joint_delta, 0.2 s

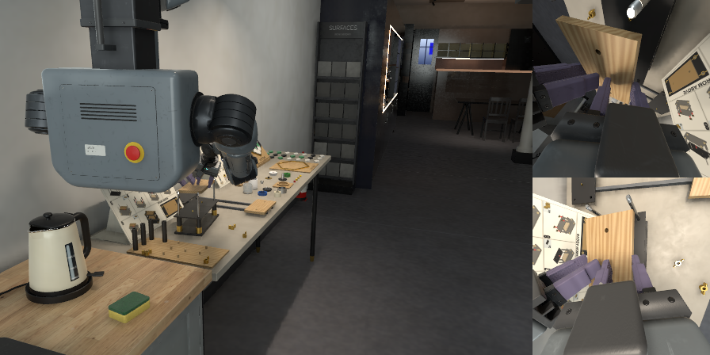R joints 52 -6 -29 49 -42 -55 66, 707 57 190, 45 32 -83, 17 -95 -28, 37. L joints 76 30 -90 66 -42 -2 -63, 708 130 186, 45 -41 -80, 18 91 -37, 37. Torso joints 595. Base. Camera -952 -513 690, 95 17 -26, 19 -98 2

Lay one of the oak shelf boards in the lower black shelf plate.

R491494481464538556470496 L471482497473539518480496 B500500500
